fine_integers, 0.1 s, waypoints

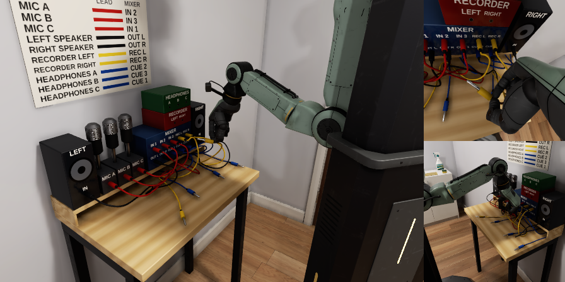R 385 209 151, -38 18 -91, 93 4 -38, 0, tips 22 45 129, 25 64 131, 8 54 76, -14 52 67. Base. Camera -464 469 539, 88 -25 -39, -27 -96 2
38542,20947,15086,-19295,-19316,2035,0,2204,4521,12870,2494,6375,13091,831,5445,7594,-1360,5177,6746,0,0,0

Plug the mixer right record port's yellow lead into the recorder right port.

39002,21490,16275,-20464,-17318,1599,0,2335,5438,12413,2670,5426,12533,830,5399,7624,-1358,5180,6739,-11,1,4
